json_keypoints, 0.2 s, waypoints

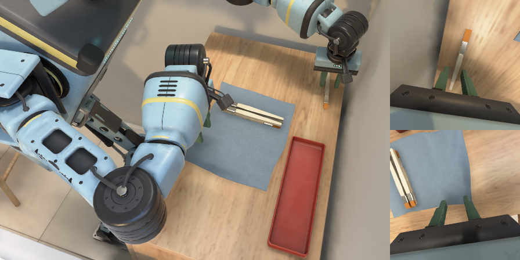R 403 -96 79, 17 -2 -98, -12 -99 0, 40. L 700 211 23, 7 17 -98, -100 -1 -7, 29. Base. Camera 537 -609 771, -17 58 -79, 96 27 -1
{"right": {"points": [382.3, -93.4, 197.7, 406.5, -66.4, 79.5, 399.4, -125.7, 79.5]}, "left": {"points": [692.3, 189.9, 141.3, 676.0, 210.4, 21.7, 724.4, 210.9, 25.0]}, "base": [0.0, 0.0, 0.000]}

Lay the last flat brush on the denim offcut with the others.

{"right": {"points": [381.9, -93.3, 197.8, 406.2, -66.2, 79.6, 399.1, -125.6, 79.7]}, "left": {"points": [691.9, 189.8, 141.7, 675.6, 210.2, 22.1, 724.0, 210.8, 25.5]}, "base": [-0.1, 0.0, 0.000]}
